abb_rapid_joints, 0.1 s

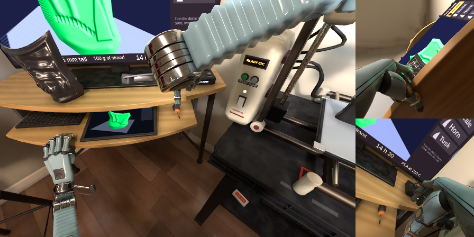R joints 136 52 -108 123 -119 81 -60, 578 -51 229, 13 -3 -99, 95 -26 14, 89, tips 16 36 127, 26 142 128, 7 142 127, -9 63 71, -21 61 63. L joints 28 8 50 50 146 -68 -150, 605 410 -13, 97 14 -22, -21 -2 -98, 24, tips 16 -69 127, 25 -110 127, 6 -110 128, -11 -109 122, -28 -106 106. Torso joints 254. Head -5 42. Camera 180 -7 473, 74 -6 -67, -9 -100 0
T_ROB_R: MoveAbsJ [135.7,51.5,-108.0,123.0,-119.3,81.5,-60.2], vmax, fine, tool0;
T_ROB_R: g_MoveTo 89.2;
T_ROB_R: Set_thumb [15.8,36.3,126.8];
T_ROB_R: Set_index [25.7,142.0,127.5];
T_ROB_R: Set_middle [6.8,142.1,127.3];
T_ROB_R: Set_ring [-9.4,63.1,71.4];
T_ROB_R: Set_little [-20.7,60.6,62.8];
T_ROB_L: MoveAbsJ [28.0,7.6,50.2,49.7,145.7,-67.5,-149.6], vmax, fine, tool0;
T_ROB_L: g_MoveTo 24.3;
T_ROB_L: Set_thumb [16.4,-69.2,127.2];
T_ROB_L: Set_index [25.3,-109.6,127.4];
T_ROB_L: Set_middle [6.4,-110.2,127.6];
T_ROB_L: Set_ring [-11.1,-108.9,121.9];
T_ROB_L: Set_little [-27.9,-106.5,106.2];
Set_torso [253.9];
Set_head [-5.0,42.1];

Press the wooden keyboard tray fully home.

T_ROB_R: MoveAbsJ [135.6,51.6,-108.0,123.1,-119.3,81.4,-60.2], vmax, fine, tool0;
T_ROB_R: g_MoveTo 89.3;
T_ROB_R: Set_thumb [15.9,35.7,126.5];
T_ROB_R: Set_index [25.6,141.7,127.5];
T_ROB_R: Set_middle [6.7,141.7,127.1];
T_ROB_R: Set_ring [-9.5,63.1,71.2];
T_ROB_R: Set_little [-20.3,60.7,63.0];
T_ROB_L: MoveAbsJ [28.6,7.8,49.9,50.0,144.9,-65.3,-149.2], vmax, fine, tool0;
T_ROB_L: g_MoveTo 9.7;
T_ROB_L: Set_thumb [17.8,-82.9,123.9];
T_ROB_L: Set_index [23.9,-99.3,126.2];
T_ROB_L: Set_middle [6.1,-103.3,125.9];
T_ROB_L: Set_ring [-11.0,-106.7,121.6];
T_ROB_L: Set_little [-27.9,-106.3,106.2];
